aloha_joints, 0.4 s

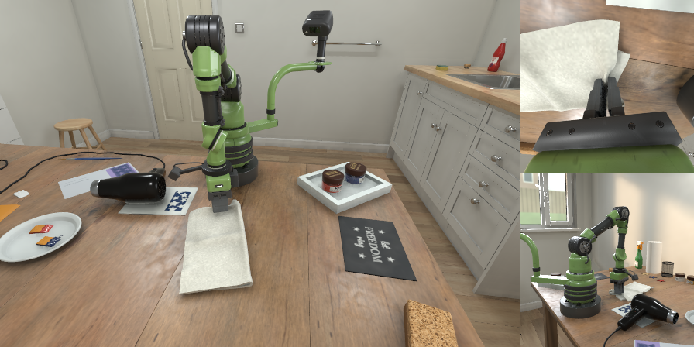R joints 39 53 133 2 -7 -103, 175 -140 32, 0 0 -100, -91 42 0, 7. Camera 669 -383 424, -70 53 -48, 60 80 0
[0.673, 0.922, 2.320, 0.041, -0.114, -1.799, 0.08]

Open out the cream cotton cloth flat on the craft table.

[0.666, 0.908, 2.342, 0.026, -0.124, -1.760, 0.05]
